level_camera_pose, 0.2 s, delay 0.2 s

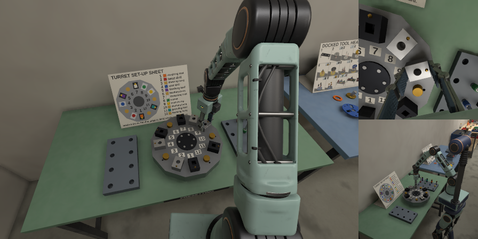R 132 645 529, 0 100 0, 74 0 67, 52. Base. Camera 724, 0 76 65, 100 0 0
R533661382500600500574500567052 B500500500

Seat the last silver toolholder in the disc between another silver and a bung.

R533661382499600500574501567063
